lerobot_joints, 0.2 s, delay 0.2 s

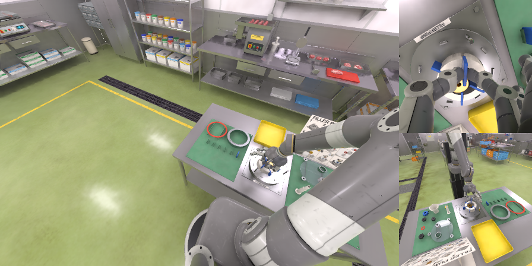R joints 29 35 22 124 -26 25 -53, 504 -50 119, 6 8 -99, 58 81 10, 1, tips 0 -14 175, 30 95 176, 0 10 178, -30 99 175. Torso joints 906. Base. Camera 8 187 911, 55 25 -80, 41 -91 0
{"j1.pos": 29.4, "j2.pos": 34.8, "j3.pos": 22.2, "j4.pos": 124.2, "j5.pos": -25.9, "j6.pos": 25.1, "j7.pos": -53.5, "grip.pos": 0, "thumb_x.pos": 0.0, "thumb_y.pos": -13.7, "thumb_z.pos": 175.3, "index_x.pos": 30.3, "index_y.pos": 94.8, "index_z.pos": 176.0, "middle_x.pos": 0.0, "middle_y.pos": 10.3, "middle_z.pos": 177.8, "ring_x.pos": -30.3, "ring_y.pos": 99.2, "ring_z.pos": 174.8, "t1.pos": 905.8, "forward.pos": 0.0, "left.pos": 0.0, "turn_left.pos": 0.0}

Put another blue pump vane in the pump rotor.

{"j1.pos": 29.2, "j2.pos": 35.0, "j3.pos": 22.0, "j4.pos": 124.2, "j5.pos": -26.0, "j6.pos": 24.9, "j7.pos": -53.3, "grip.pos": 0, "thumb_x.pos": 0.0, "thumb_y.pos": -5.0, "thumb_z.pos": 171.8, "index_x.pos": 30.3, "index_y.pos": 94.4, "index_z.pos": 176.2, "middle_x.pos": 0.0, "middle_y.pos": -3.8, "middle_z.pos": 171.5, "ring_x.pos": -30.3, "ring_y.pos": 99.5, "ring_z.pos": 174.7, "t1.pos": 905.8, "forward.pos": 0.0, "left.pos": 0.0, "turn_left.pos": 0.0}
